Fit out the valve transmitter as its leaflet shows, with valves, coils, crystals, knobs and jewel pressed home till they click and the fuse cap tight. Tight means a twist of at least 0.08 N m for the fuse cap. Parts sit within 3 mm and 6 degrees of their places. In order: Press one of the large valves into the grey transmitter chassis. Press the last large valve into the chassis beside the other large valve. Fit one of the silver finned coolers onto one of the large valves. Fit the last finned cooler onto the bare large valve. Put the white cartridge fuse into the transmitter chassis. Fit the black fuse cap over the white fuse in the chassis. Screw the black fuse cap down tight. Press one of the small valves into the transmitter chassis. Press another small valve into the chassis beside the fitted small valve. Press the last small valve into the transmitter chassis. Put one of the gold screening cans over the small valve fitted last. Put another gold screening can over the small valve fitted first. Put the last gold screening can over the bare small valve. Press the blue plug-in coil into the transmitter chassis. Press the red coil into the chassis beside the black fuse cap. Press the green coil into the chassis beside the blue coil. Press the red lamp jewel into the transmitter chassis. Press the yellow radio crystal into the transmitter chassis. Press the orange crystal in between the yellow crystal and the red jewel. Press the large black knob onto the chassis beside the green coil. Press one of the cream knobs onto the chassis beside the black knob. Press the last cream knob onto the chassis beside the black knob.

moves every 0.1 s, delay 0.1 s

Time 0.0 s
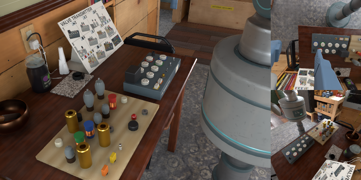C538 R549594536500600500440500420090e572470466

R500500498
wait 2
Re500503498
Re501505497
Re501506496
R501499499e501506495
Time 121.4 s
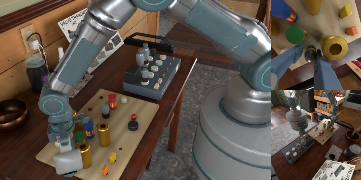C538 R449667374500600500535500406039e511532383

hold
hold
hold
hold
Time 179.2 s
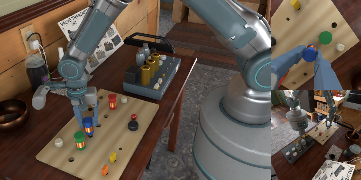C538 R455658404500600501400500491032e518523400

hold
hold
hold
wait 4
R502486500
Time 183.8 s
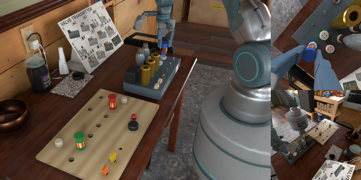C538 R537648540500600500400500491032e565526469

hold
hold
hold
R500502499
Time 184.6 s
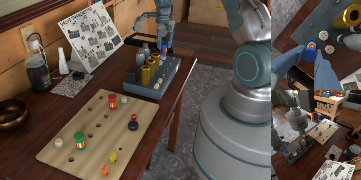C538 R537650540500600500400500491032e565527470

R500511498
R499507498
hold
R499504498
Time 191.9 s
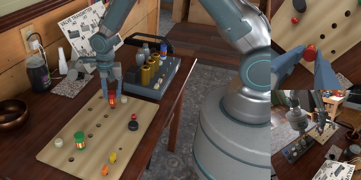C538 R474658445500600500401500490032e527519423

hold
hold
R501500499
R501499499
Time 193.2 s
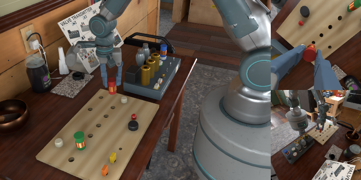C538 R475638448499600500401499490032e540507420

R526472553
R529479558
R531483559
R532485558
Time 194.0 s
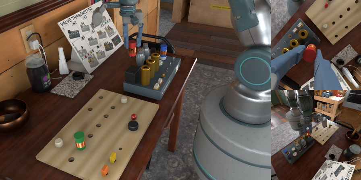C538 R498620494499600499401499490032e555506438

R530483562
R529484562
R528493562
R528507559
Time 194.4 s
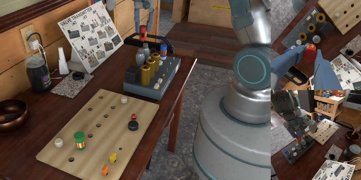C538 R510613519499600499401499490032e559511450

R522530543
R515548525
R507561510
R503563503
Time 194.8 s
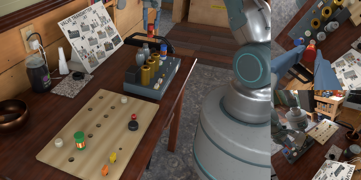C538 R518626536500600499401500490032e559521462

R500556498
R499543496
R499523496
R500509497
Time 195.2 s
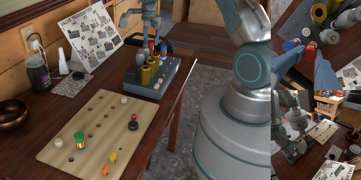C538 R519647536500600500401500490032e556529467

hold
hold
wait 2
R500500498
R499500498
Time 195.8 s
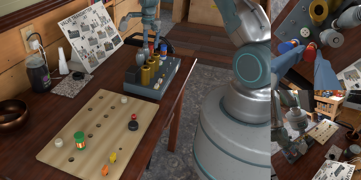C538 R519647536500600500401500490032e556529467

hold
hold
hold
R500501499
R499503499500501500500
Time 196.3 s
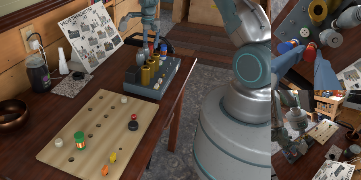C538 R518647536500600500401500490032e556529467

R499506498
R499509498500500500500
R500511498
R500511498
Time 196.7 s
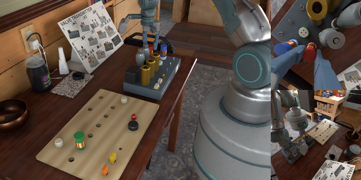C538 R518651535500600500400500490032e555531468

R500507498
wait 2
R500503498
R499501498500500500514
R499501498500500500509
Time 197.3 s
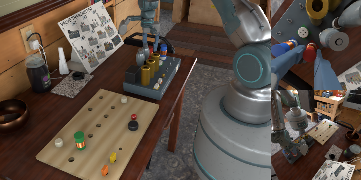C538 R518652535500600500400500490032e555531468

hold
hold
R500497499
R500487499
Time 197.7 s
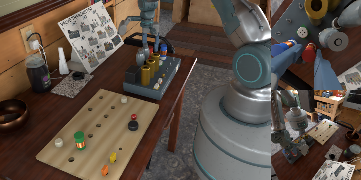C538 R517652535500600500400500490041e554531468

R500474499
R500459498
R499450494
R492453478
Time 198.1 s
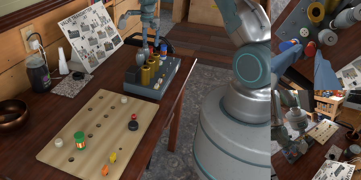C538 R517639535500600500400500490041e557524463

R484465460500500500500
R476483447
R473497443500500500505
R471507441
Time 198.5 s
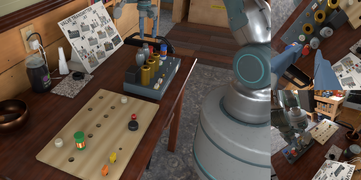C538 R510627519499600501400500490041e555513450

R471510439
R471512439
R472513441499500500497
R473513441
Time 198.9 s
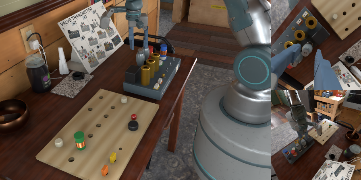C538 R498631495500600501400500491046e550509439

R473512441
R473511440500499501500
R473511441
R473511440
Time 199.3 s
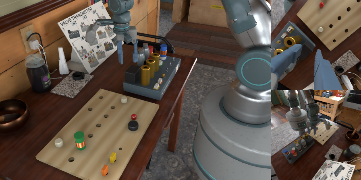C538 R486636471500600501400500490043e543508429

R472512440499500500500
R473514440
R473515441
R474514443
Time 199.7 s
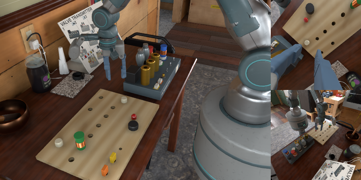C538 R474641446500600501400501490043e535510418

R473512444
R473511444
R473511444
R474510442
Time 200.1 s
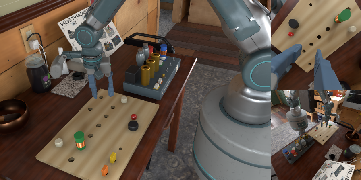C538 R463645423500600501400501490043e527514408

R473509440
R475509441
R478512447
R483516461
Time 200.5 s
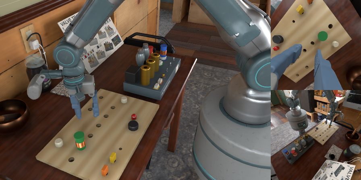C538 R452649399500600501400501490043e520520396

R489519474
R495514488
R499506496
hold
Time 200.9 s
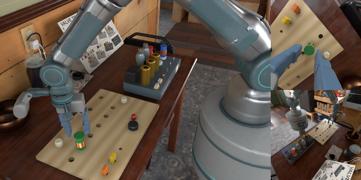C538 R448655390500600501400500490043e516525392

hold
hold
hold
R501500501
R502500502
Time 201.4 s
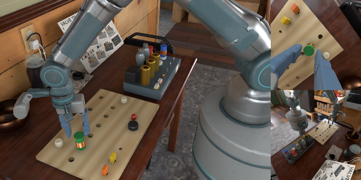C538 R448655390500600501400500490043e516525392

hold
hold
hold
R502504501
R503508502
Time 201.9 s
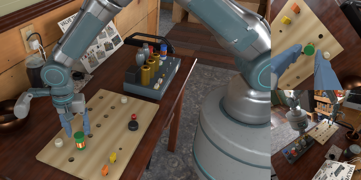C538 R448655390500600501400500490043e516525392

R503514502
R502516502
R502517501
R501514501
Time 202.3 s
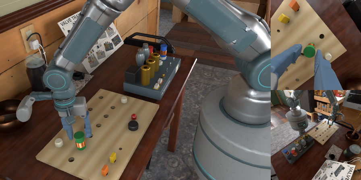C538 R449661391500600501401500490043e513528393

R502509500
R504505500
hold
hold
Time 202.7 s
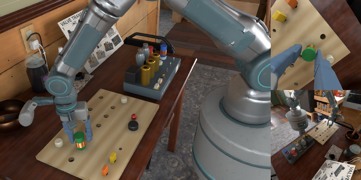C538 R449664391500600501400500490043e512529393

hold
R501500500500500500460
R501500500500500500460
R501500500500500500460
R502500500500500500467
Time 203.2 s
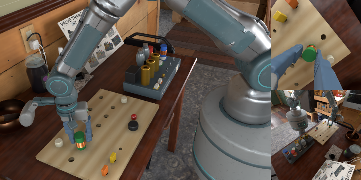C538 R449664391500600501400500490033e512529393

hold
hold
R501498500
R501493500
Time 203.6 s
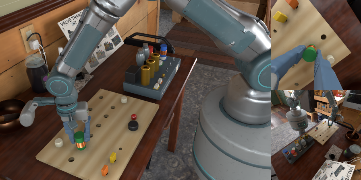C538 R449664391500600501400500490032e513529393

R501487500
R501483500
R501485500
hold
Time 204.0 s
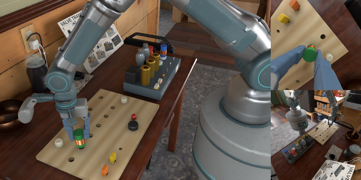C538 R449659391500600501400500490032e515526393

hold
hold
R503486503
R506472507
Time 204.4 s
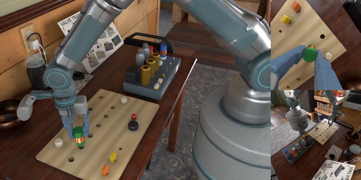C538 R449658391500600501401500490032e516525393

R513464520
R521468535
R528473547
R533479552
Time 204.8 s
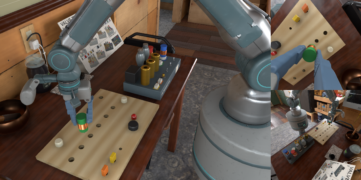C538 R455644401499600500401499490032e527514399

R535484555
R535486557
R535487558
R536488557
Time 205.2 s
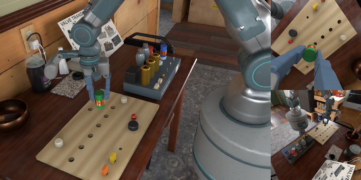C538 R469637423499600500401499490032e538506410

R536490557
R534491557
R533490557
R533489556
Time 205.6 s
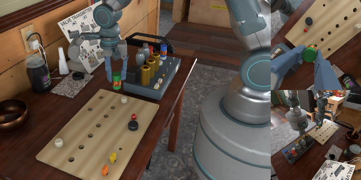C538 R483632446499600500401499490032e547503419

R535489556501500500500
R536490557
R537490558
R536490559
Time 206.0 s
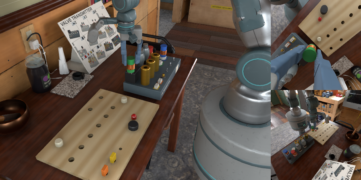C538 R497628469499600500401499490032e556501427

R535488558
R534488557
R534489557
R533492559
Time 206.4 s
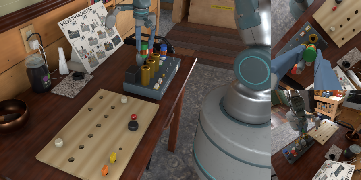C538 R511622493499600500401499490032e562502436

R533494559
R533499556
R530514550
R524533541
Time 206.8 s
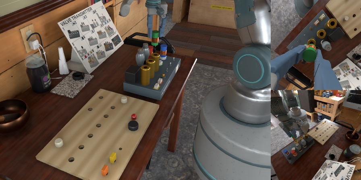C538 R525621516499600500401499490032e566508448

R514550525
R505556510
R501551500
R500539498
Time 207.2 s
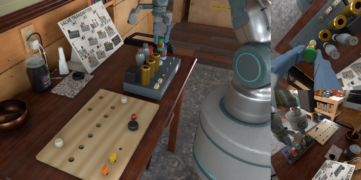C538 R530640525500600500400500490032e563517460

R500522498
hold
hold
R500500499
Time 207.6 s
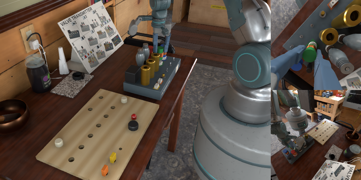C538 R530648525499600501401499490032e562520462

R500501499
R500503499
R499504498
R499507498
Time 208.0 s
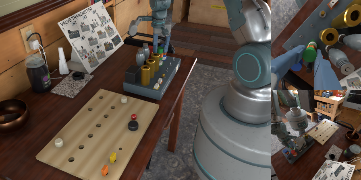C538 R530649525499600500401499490032e561520462

R500509499
R501511499
R501511499
R501508499
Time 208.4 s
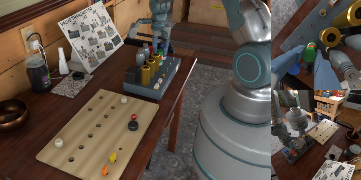C538 R530652525500600500400500490032e561522464

hold
hold
R500505500500500500500
R499503500500500500515
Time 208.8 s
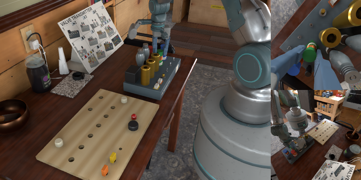C538 R530652525500600501400501490032e560522464

R499503500500500500509
hold
hold
hold
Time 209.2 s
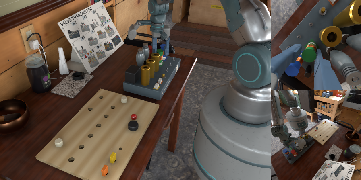C538 R530653525501600501400501490041e560523464

hold
R500497498
R501486499
R501471498
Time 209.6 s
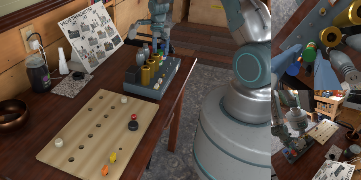C538 R530651525501600501400501490041e561522463

R500455493
R497448484
R491462465500500501500
R485483448500500501488
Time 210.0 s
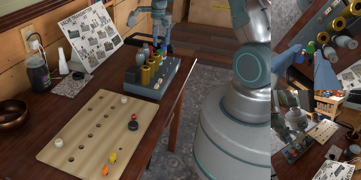C538 R528633519500600501400500490041e564511452

R481500438499500501500
R480506436499500502500
R480511436
R480512436
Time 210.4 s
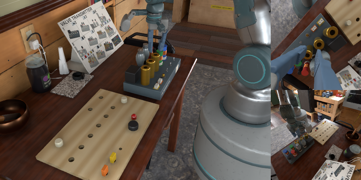C538 R520634494498600501400498490029e562503439

R478513436499499502500
R477514436
R476513436499500502500
R475512436
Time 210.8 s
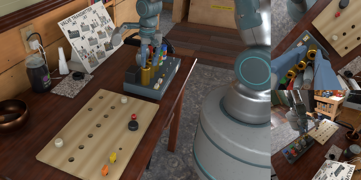C538 R511639468496600501401496490029e557501428

R476512438499500502500
R478514439
R479518440498500502500
R481524443498500502500
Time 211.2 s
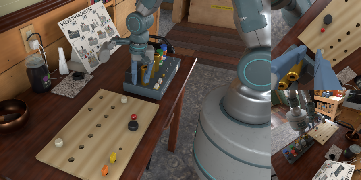C538 R501644443495600501401495490029e550501419

R486537455499500502500
R492548469
R497548485
R501539495
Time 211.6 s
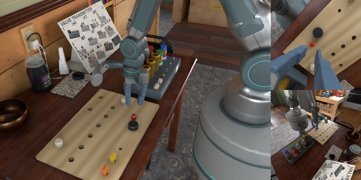C538 R497661429494600501401494490029e535510417

R502522500
R502508501
hold
R501501500
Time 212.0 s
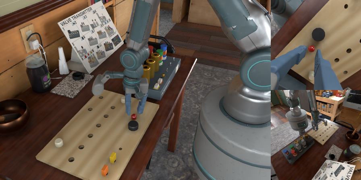C538 R497666429493600500401493490029e531513418

hold
hold
hold
R500501500
hold
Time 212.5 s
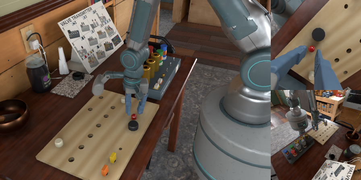C538 R497666429493600500401493490029e531513418

hold
hold
R502505498
R503509497499500501500
R502514498
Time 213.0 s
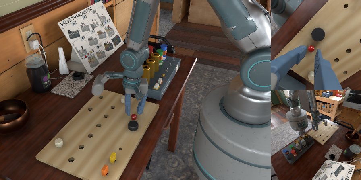C538 R497668429493600500401493490029e530515419

R502516500
R502512501
R503506501
hold
